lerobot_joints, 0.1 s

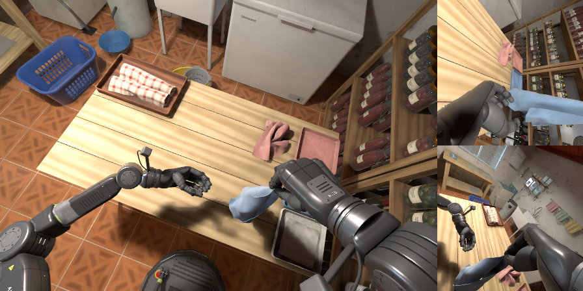R joints 101 20 -43 79 79 -95 11, 506 -50 459, 12 13 -98, 67 72 18, 0, tips 14 41 125, 18 51 126, 4 48 126, -12 47 122, -28 49 109. L joints 55 52 -57 95 129 -41 57, 499 94 201, -24 -97 9, -80 24 55, 36, tips 15 -22 124, 21 -72 125, 4 -73 125, -13 -73 122, -27 -75 109. Torso joints 329. Base. Camera 378 65 858, 39 5 -92, 34 -93 9
{"right_j1.pos": 101.1, "right_j2.pos": 20.3, "right_j3.pos": -43.2, "right_j4.pos": 79.3, "right_j5.pos": 79.3, "right_j6.pos": -94.9, "right_j7.pos": 10.9, "right_grip.pos": 0, "right_thumb_x.pos": 13.9, "right_thumb_y.pos": 40.7, "right_thumb_z.pos": 124.7, "right_index_x.pos": 18.5, "right_index_y.pos": 51.4, "right_index_z.pos": 125.8, "right_middle_x.pos": 4.5, "right_middle_y.pos": 48.3, "right_middle_z.pos": 126.3, "right_ring_x.pos": -12.0, "right_ring_y.pos": 46.9, "right_ring_z.pos": 121.9, "right_little_x.pos": -27.7, "right_little_y.pos": 49.1, "right_little_z.pos": 109.2, "left_j1.pos": 54.9, "left_j2.pos": 51.8, "left_j3.pos": -56.9, "left_j4.pos": 95.1, "left_j5.pos": 129.1, "left_j6.pos": -41.3, "left_j7.pos": 57.1, "left_grip.pos": 37, "left_thumb_x.pos": 15.3, "left_thumb_y.pos": -21.7, "left_thumb_z.pos": 123.9, "left_index_x.pos": 21.1, "left_index_y.pos": -72.3, "left_index_z.pos": 125.3, "left_middle_x.pos": 3.9, "left_middle_y.pos": -72.8, "left_middle_z.pos": 125.1, "left_ring_x.pos": -12.8, "left_ring_y.pos": -72.7, "left_ring_z.pos": 121.8, "left_little_x.pos": -27.2, "left_little_y.pos": -74.9, "left_little_z.pos": 109.4, "t1.pos": 329.2, "forward.pos": 0.0, "left.pos": 0.0, "turn_left.pos": 0.0}

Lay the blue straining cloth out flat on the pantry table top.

{"right_j1.pos": 100.7, "right_j2.pos": 20.1, "right_j3.pos": -42.3, "right_j4.pos": 78.0, "right_j5.pos": 81.2, "right_j6.pos": -94.9, "right_j7.pos": 7.1, "right_grip.pos": 0, "right_thumb_x.pos": 17.2, "right_thumb_y.pos": 65.3, "right_thumb_z.pos": 113.5, "right_index_x.pos": 19.3, "right_index_y.pos": 36.7, "right_index_z.pos": 119.7, "right_middle_x.pos": 4.8, "right_middle_y.pos": 39.6, "right_middle_z.pos": 121.5, "right_ring_x.pos": -12.0, "right_ring_y.pos": 46.8, "right_ring_z.pos": 121.9, "right_little_x.pos": -27.7, "right_little_y.pos": 49.8, "right_little_z.pos": 109.1, "left_j1.pos": 57.1, "left_j2.pos": 48.0, "left_j3.pos": -57.9, "left_j4.pos": 91.0, "left_j5.pos": 129.9, "left_j6.pos": -45.8, "left_j7.pos": 58.7, "left_grip.pos": 37, "left_thumb_x.pos": 15.4, "left_thumb_y.pos": -21.4, "left_thumb_z.pos": 123.9, "left_index_x.pos": 21.1, "left_index_y.pos": -72.3, "left_index_z.pos": 125.3, "left_middle_x.pos": 3.9, "left_middle_y.pos": -72.6, "left_middle_z.pos": 125.0, "left_ring_x.pos": -12.0, "left_ring_y.pos": -73.0, "left_ring_z.pos": 121.1, "left_little_x.pos": -28.0, "left_little_y.pos": -75.1, "left_little_z.pos": 109.4, "t1.pos": 329.3, "forward.pos": 0.0, "left.pos": 0.0, "turn_left.pos": 0.0}
